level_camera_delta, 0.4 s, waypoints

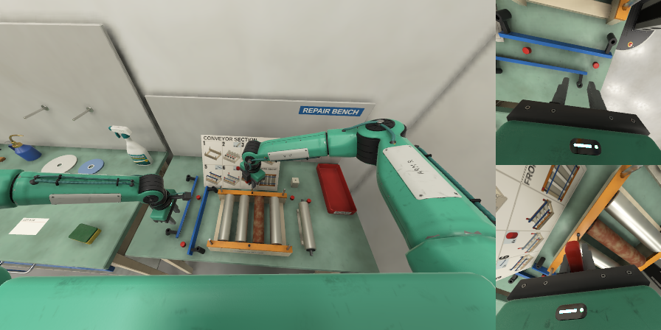R 19 646 435, 0 100 0, 67 0 -74, 15. L -295 642 277, 1 100 0, -7 1 -100, 37. Base. Camera 1674, 0 76 65, 100 0 0

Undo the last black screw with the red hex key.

R499496504500611500485 L500500500 B500500500
